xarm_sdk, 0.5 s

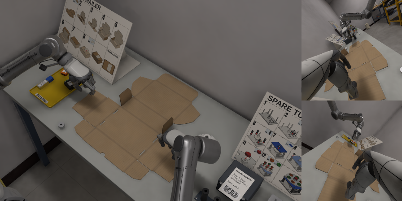R 624 -224 92, 4 20 -98, 18 96 21, 27, tips 15 21 122, 17 81 123, 7 47 81, -11 43 71. L 627 218 91, 4 -20 -98, -17 96 -21, 27, tips 15 -20 122, 17 -81 123, 7 -47 80, -11 -43 71. Base. Camera 61 -630 1202, 49 42 -76, 65 -76 0
right.set_servo_cartesian([624.2, -224.0, 92.2, 168.1, 0.0, 169.7])
right.set_gripper_position(222)
right.move_thumb(14.8, 20.6, 122.1)
right.move_index(16.5, 81.0, 123.3)
right.move_middle(6.9, 46.8, 80.5)
right.move_ring(-10.6, 43.2, 71.3)
left.set_servo_cartesian([626.7, 218.2, 91.5, -168.1, 0.0, -170.2])
left.set_gripper_position(224)
left.move_thumb(14.7, -20.2, 122.2)
left.move_index(16.5, -81.0, 123.2)
left.move_middle(6.6, -46.6, 80.5)
left.move_ring(-10.6, -43.2, 71.3)
base.move(0.0, 0.0, 0.0)

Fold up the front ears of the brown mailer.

right.set_servo_cartesian([538.2, -171.0, 61.0, 168.1, -0.1, 169.7])
right.set_gripper_position(220)
right.move_thumb(14.7, 20.4, 122.0)
right.move_index(16.2, 80.4, 123.6)
right.move_middle(6.6, 46.8, 80.0)
left.set_servo_cartesian([538.6, 166.6, 61.6, -168.0, -0.1, -170.3])
left.move_thumb(14.6, -20.0, 122.3)
left.move_index(16.2, -80.4, 123.6)
left.move_middle(6.6, -46.5, 80.5)
left.move_ring(-10.6, -43.2, 71.2)
base.move(0.0, -0.1, 0.0)
